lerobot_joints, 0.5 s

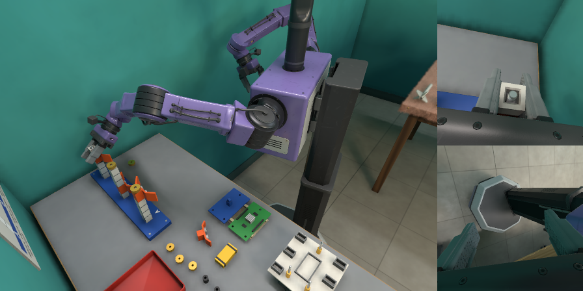R joints 151 59 36 136 -10 -108 10, 255 -222 192, -49 -1 -87, -86 16 48, 94. L joints 113 28 35 72 -81 -96 -30, 649 438 139, 22 81 -54, 97 -26 0, 28. Torso joints 715. Base. Camera -142 796 758, 40 -65 -64, -87 -49 -6
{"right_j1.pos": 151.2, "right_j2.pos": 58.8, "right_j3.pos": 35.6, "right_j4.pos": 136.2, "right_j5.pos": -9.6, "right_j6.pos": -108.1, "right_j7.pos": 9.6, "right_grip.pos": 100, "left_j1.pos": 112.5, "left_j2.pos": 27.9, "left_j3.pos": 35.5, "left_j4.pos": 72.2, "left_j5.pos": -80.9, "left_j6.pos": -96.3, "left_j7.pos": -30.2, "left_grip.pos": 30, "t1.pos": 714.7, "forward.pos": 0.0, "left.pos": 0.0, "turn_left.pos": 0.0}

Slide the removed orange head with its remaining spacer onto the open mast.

{"right_j1.pos": 151.2, "right_j2.pos": 58.8, "right_j3.pos": 35.6, "right_j4.pos": 136.3, "right_j5.pos": -9.6, "right_j6.pos": -108.1, "right_j7.pos": 9.6, "right_grip.pos": 100, "left_j1.pos": 112.2, "left_j2.pos": 27.8, "left_j3.pos": 35.3, "left_j4.pos": 72.1, "left_j5.pos": -81.1, "left_j6.pos": -95.9, "left_j7.pos": -30.0, "left_grip.pos": 49, "t1.pos": 714.7, "forward.pos": 0.0, "left.pos": 0.0, "turn_left.pos": 0.0}
